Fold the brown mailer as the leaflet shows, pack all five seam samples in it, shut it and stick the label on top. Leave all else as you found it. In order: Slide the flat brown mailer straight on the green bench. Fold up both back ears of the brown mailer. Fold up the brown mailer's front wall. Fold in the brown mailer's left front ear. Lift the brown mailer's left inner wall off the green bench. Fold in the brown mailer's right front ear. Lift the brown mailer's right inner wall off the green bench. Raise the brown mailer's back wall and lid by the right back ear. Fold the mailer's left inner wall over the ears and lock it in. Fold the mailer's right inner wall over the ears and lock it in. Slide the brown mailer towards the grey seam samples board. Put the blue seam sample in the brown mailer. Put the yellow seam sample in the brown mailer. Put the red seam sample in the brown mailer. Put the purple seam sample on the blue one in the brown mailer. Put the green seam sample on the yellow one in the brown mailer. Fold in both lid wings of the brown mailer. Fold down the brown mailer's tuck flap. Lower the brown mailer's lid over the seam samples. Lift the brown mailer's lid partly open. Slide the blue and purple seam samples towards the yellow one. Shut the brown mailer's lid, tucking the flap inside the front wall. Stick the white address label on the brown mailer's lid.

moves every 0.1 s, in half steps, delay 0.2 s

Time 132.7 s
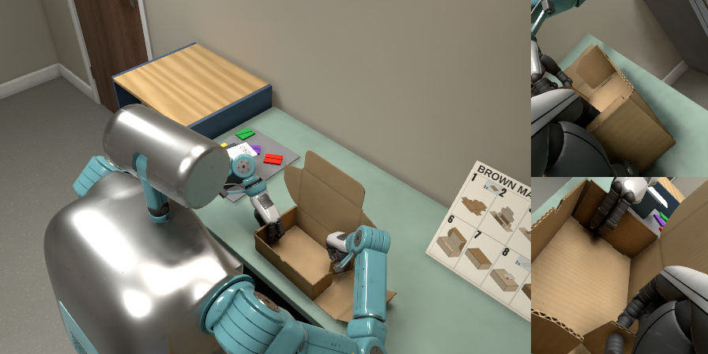C542 R543775465501600500458500591000t519536607i520550607m506545562e543740376 L498780494507599492434511574003t515463623i520445625m503444624e411735510

R504502492501492502500t500499500i500501500 Lm501511494
R504500492500492503500t500498500i500502500
R505500491498492501500t500498500i500502500
R504500492500490500500t500497500i499503500
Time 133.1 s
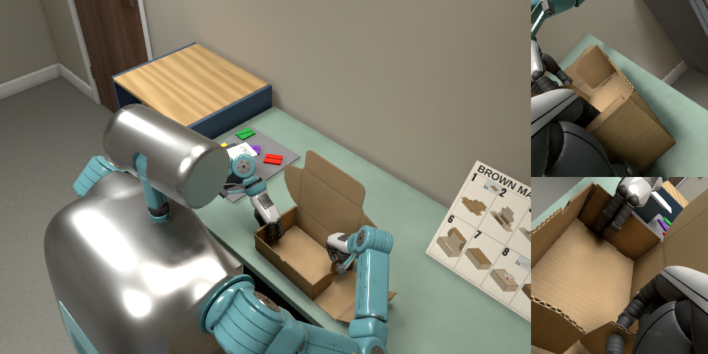C542 R544775464500600501453499588000t518534607i519551607m506545563e544739376 L498780494507599492434511574003t515463623i520445625m503444624e411735510

R504500492500490500500t500492500i499511501m500500502
R504500492500492500500t499488500i498516501m500498508
R504498492500492500500t498489500i498516501m500499507
R502490493498492501500t499495499m500499512
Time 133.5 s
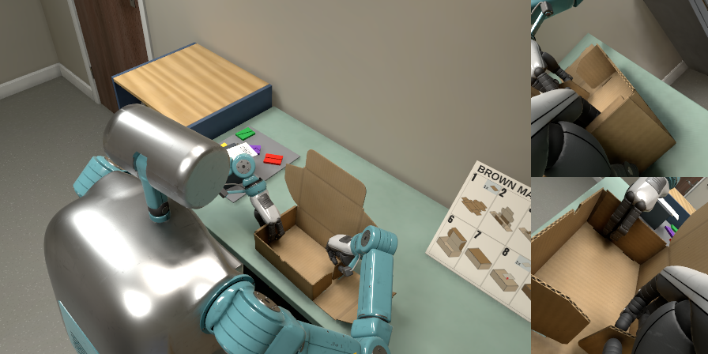C542 R545774462500600500447500585011t518527607i518561607m506544564e545738375 L498780494507599492434511575003t515463623i520445625m503445624e411735510

R502462496t499500500m500500510
R497434505500498500500t500502500m500501510
R475442530502496499500m500501502 Lt504472487i499521490m502512493
R455468556502494499500m500500498
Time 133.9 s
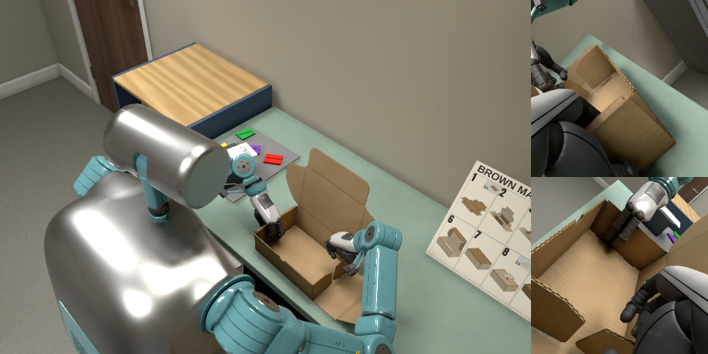C542 R545766462500600500444500583020t517522607i517571608m506543576e547735376 L498780494507599492434511575003t515463623i520445625m503445624e411735510

R440488575500494497500
R433496583502492496500
R430500585503492498500
R431500587503492498500
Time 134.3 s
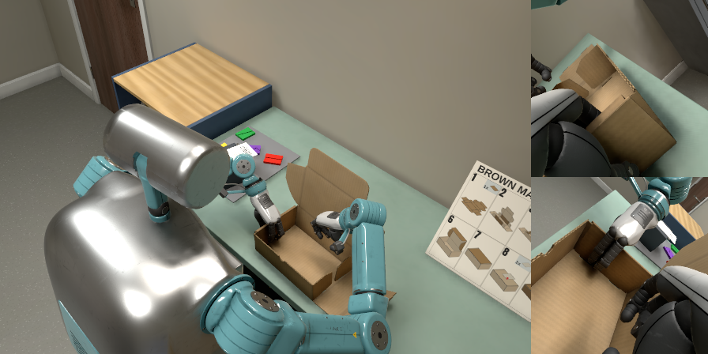C542 R533762476502600501439500580019t517523607i517571608m506543575e544734391 L498780494507599492434511574003t515463623i521445625m504445624e411735510

R431500587503492498500
R435500579505492496500
R459500548
R486500518
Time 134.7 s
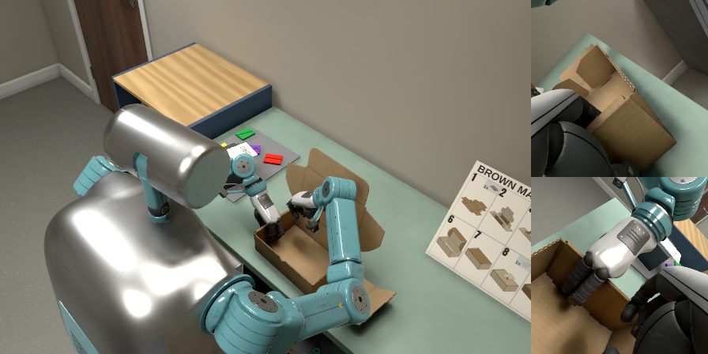C542 R518762495503600503435500576019t517523607i517571608m506543575e535730408 L498780495507599492434511575003t515463623i521445625m504445624e411735510

hold
R502500499500500500500
hold
R498502501
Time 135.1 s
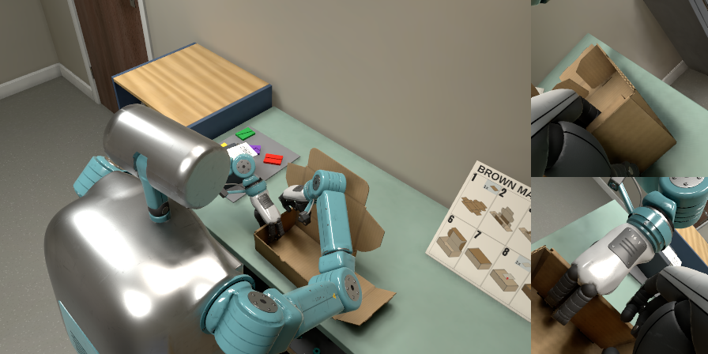C542 R516762497504600503434500575019t517523607i517571608m506543575e533729410 L498780494507599492434511574003t515463623i521445625m504445624e411735510

R491508512500502500500
R483516521
R488522517500502500500 Lt503472487i498520490m501513492
R495524507
R502522499
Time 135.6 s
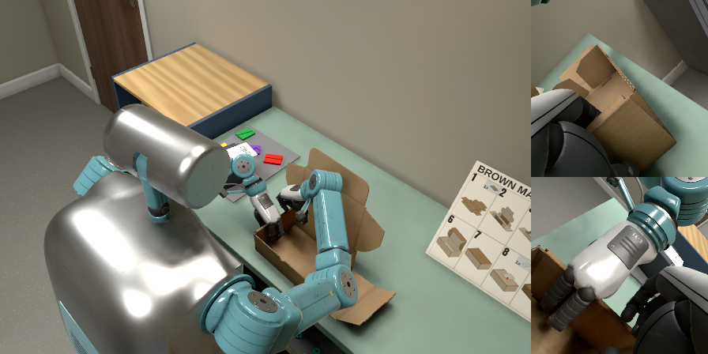C542 R514765500504600503435500576019t517523607i517571608m506543575e531729412 L498780495507599492434511574003t515463623i521445625m503445624e411735510

R503518495
R505524493
R507528492
hold
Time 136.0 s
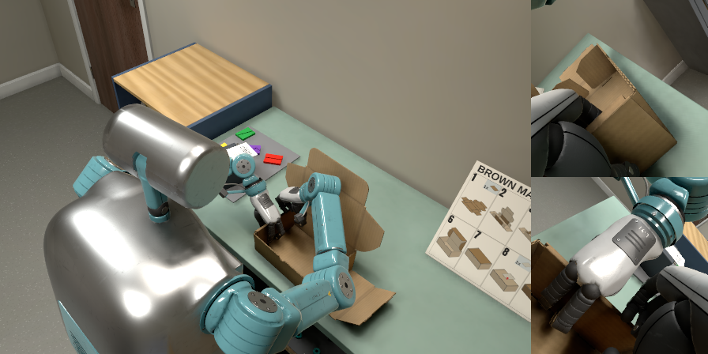C542 R514767500503600505435499576019t517523607i517570605m506543575e530730412 L498780495507599492434511575003t516463623i523446625m502445623e411735510

Ri499502504
Ri499502505
hold
R505524491i499502506 Lt502475489i497518492
R505528491 Lt501482493i497513494m503510493
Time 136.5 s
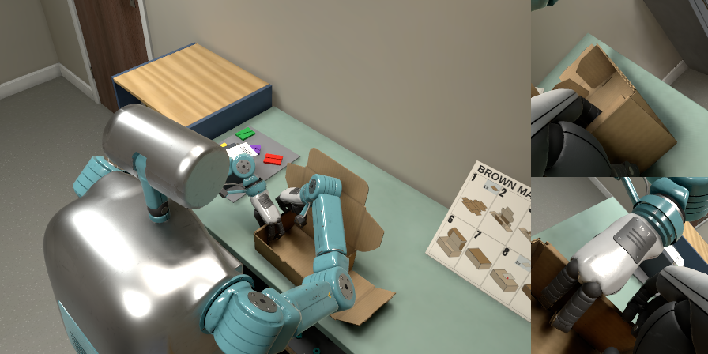C542 R514767500502600505435498576019t517523607i517570605m506543575e530731412 L498780494507599492434511575003t515463623i523446625m502445623e411735510

R507534489i499502506 Lt500488496i498509496m503508495
R507538489i499503506 L501500502500500500500t500492498i501507498m503506497
R509540488 Lt500494498i501505498m501504498
R509544488i499503507 Lt500495499i500504499m500503499
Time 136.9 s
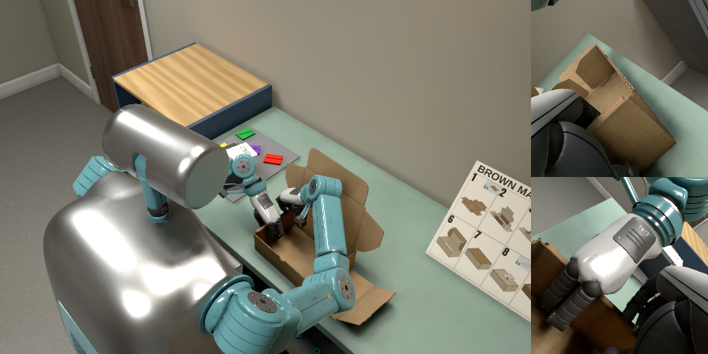C542 R514767500502600506435496576019t517523607i517570606m506543575e530731411 L498780494507599492434511575004t515464623i520445625m504445623e411735510

R510548487i499504507 Lt500496499m500502499
Lt500497499
Ri499504508 Lm500501499
R502502503500500500500i498505508 L502502503i500504498
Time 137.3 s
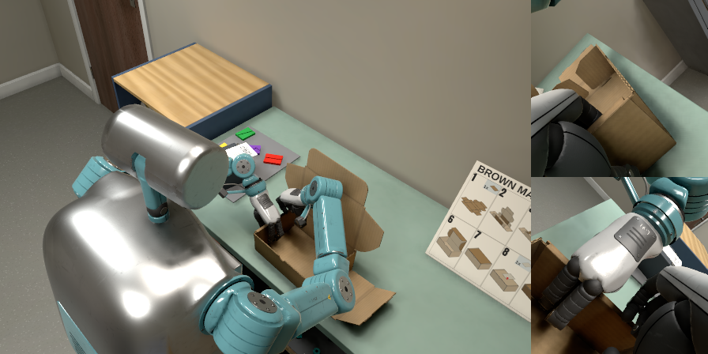C542 R514768500501600507435495576019t517523607i517570606m506543575e530731411 L498780494507599492434511575006t514465623i520444626m504444624e411735510

Lt501497500
Li500503499
hold
Ri499504502
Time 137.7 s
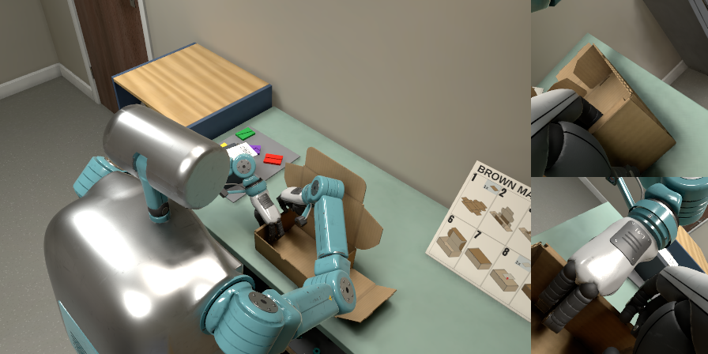C542 R514766501500600509435494576019t517523607i516571611m506543575e531732410 L498780494507599492434511575006t515466624i521445625m504444623e411735510

R502516499496500498500 Lt500498499i500502499m500501500
R503522495495500497500i499504501 Lt500500499i500500499m500501500
R505528493492500496500i499504501 Lt500501500i500499500m500499500
R504534492491500495500i499505501 Lt500502500i500498500m500498500
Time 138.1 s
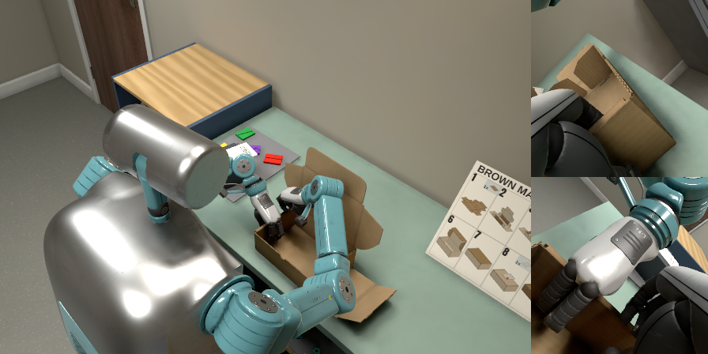C542 R514767501501600508435494576019t517523607i516571610m506543575e531731411 L498780494507599492434511575007t515466624i521444625m504444624e411735510

R503538490489500493500i499504502 Lt500503500i500498500m500497500
R504542489489500493500 Lt500503500i500497500m500497500
R505544486488500494500 Lt500503500i500493500m500496500
Lm500496501
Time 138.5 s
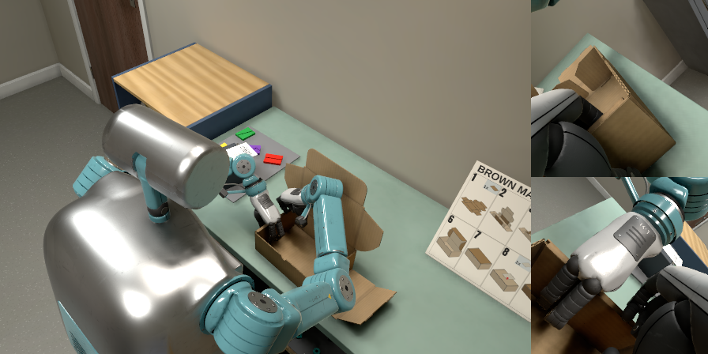C542 R515768500503600506435497576020t517523607i517572606m506543575e530731411 L498780494507599492434511575012t514469624i521442625m504441624e411735510

R503542488491500495500i499503506 Lm500496501
Lm500497501
Ri499502507 Lt501501501
hold
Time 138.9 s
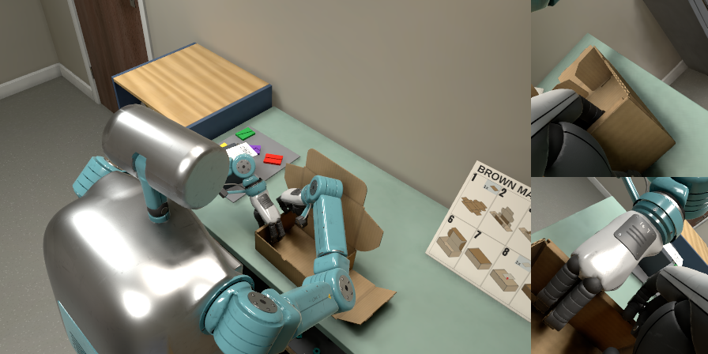C542 R515768500503600506436497576020t517523607i517572605m506543575e530731411 L498780494507599492434511575020t514471624i521436625m504436625e411735510

hold
Ri499502507
hold
Ri499502508 L502500503
hold
L502502503
Ri499503507
Ri499504507
R505544486t499498500i498506507 Lt500496499i500502500m500501500
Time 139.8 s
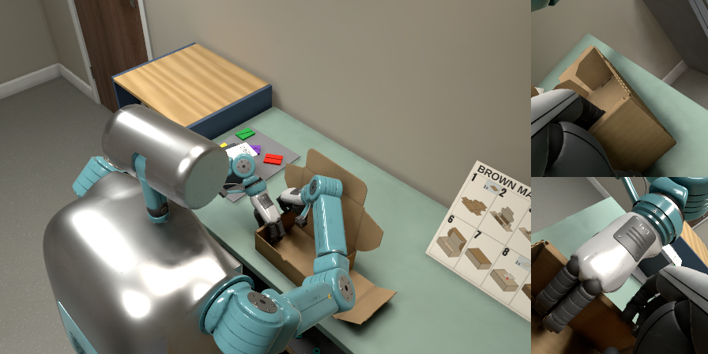C542 R515767501502600506436497576019t517523607i517571607m506543575e530731411 L498780495507599492434511575021t515471625i521436625m504436625e411735510

R503532490t499494500i498511507 Lt500494499i500504500m500504500
R499514493i498512506 Lt500494500i500504500
R503486488i498513505 Li500505500m500504500
R510460480493502498500 Lt500502500i500505500m500504500
R525452455497506502500i499506500 Lt500502500i500505500m500504500
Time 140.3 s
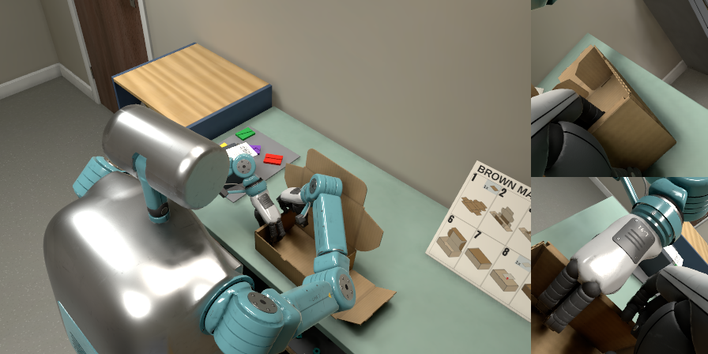C542 R515766500503600504436499576027t516518607i516576611m506543575e531730411 L498780495507599492434511575012t515467624i521439625m504439625e411735510

R542466424499510506500i501495496 Li500505500m500504500
R550480408500512510500i501493495 Li500505500m500504500
R551482407500514510500i501493496 Li500506500m500504500
R550482408500514510500 Li500501500m500504501
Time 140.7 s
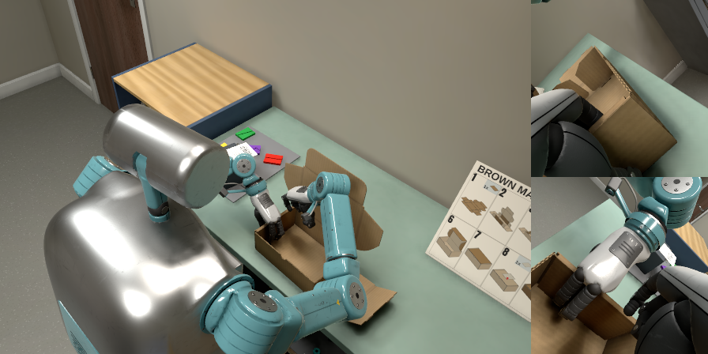C542 R521758488501600503440499580030t516517607i515581611m506543575e539733399 L498780495507599492434511575009t515468625i521445626m504444625e411735510

R550480408500514510500i500499499 Lt500494498i500505498m500501499
R551482407499514511500 Lt502480493i499513494m500504497
R551482407499512511500 Lt504467486i498519490m501508495
R551482407500512510500 Lt505462482i498521488m501509495
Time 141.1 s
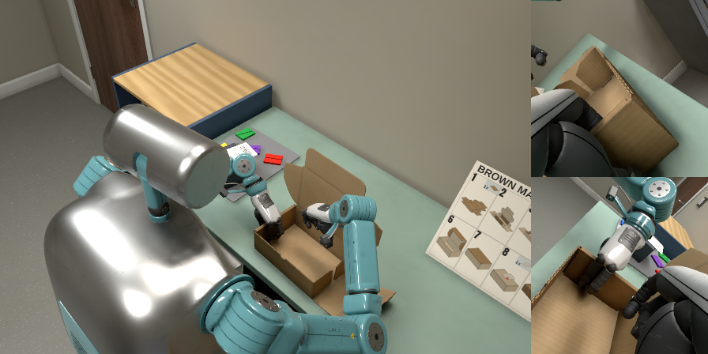C542 R532754468494600504449494586028t516517607i516576608m506543575e546736380 L498780495507599492434511575006t515469625i521449626m504447625e411735510

R551482407500514510500 Li498522488m501509496
R550482408499514511500 Lt504464483m500510495
R551484409499514511500 Lt504465484
R548496409500516513500 Li498524487m500511494
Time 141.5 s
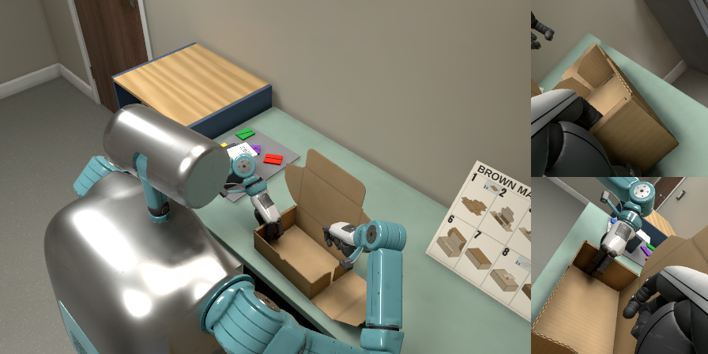C542 R542750448487599506459490590028t516517607i516577607m506543575e549735359 L498780495507599492434511575003t515466624i521448626m505447624e411735510

R545510409502520516500
R545526409505524519500
R545536411504526522500
R542542411504526522500
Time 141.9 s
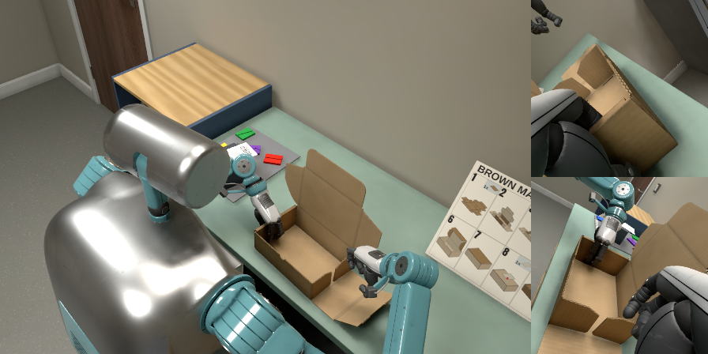C542 R552750428478597510473484595028t516517607i516577607m506543575e545732338 L498780495507599492434511575003t515466624i521448626m504447624e411735510

R540540415504526522500
R527526443504518515500
hold
R502502499
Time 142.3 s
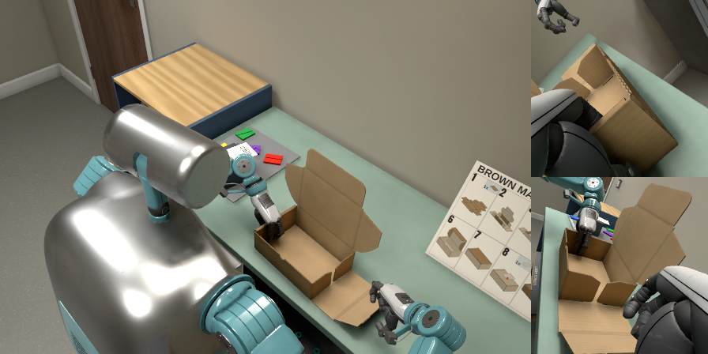C542 R560758410465592519494478597028t516517607i516577607m506543575e536731324 L498780495507599492434511575003t515466624i521448626m504447624e411735510

hold
R500502500
hold
R498500501
R494500499 L499500498
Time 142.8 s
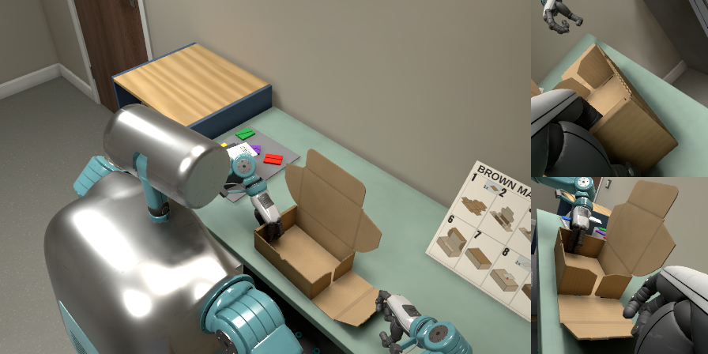C542 R561758409465591520496477597028t516517607i516577607m506543575e536731324 L498780495507599492434511575003t515466624i521448626m504447624e411735510

hold
hold
hold
Ri500500501
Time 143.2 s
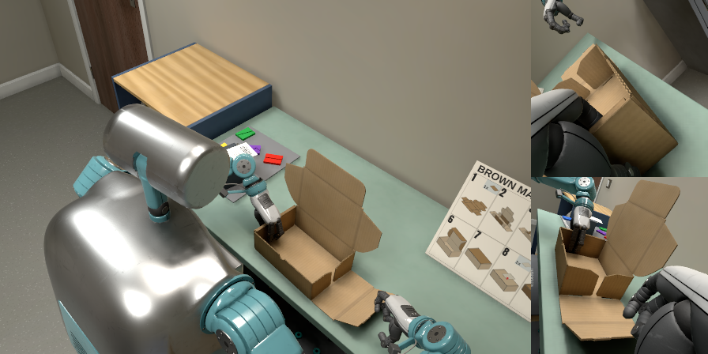C542 R560758409465591520496477597028t516517607i516577608m506543575e536731323 L498780495507599492434511575003t515466624i521448626m504447624e411735510

Rt501498505i500504507m499500505
Rt502490513i501513515m499504522
Rt500480516i502523515m498526543
Rt499475511i504521509m498550543
Rt501481504i505511503m499558527
Rt500491500i503504500m500535508
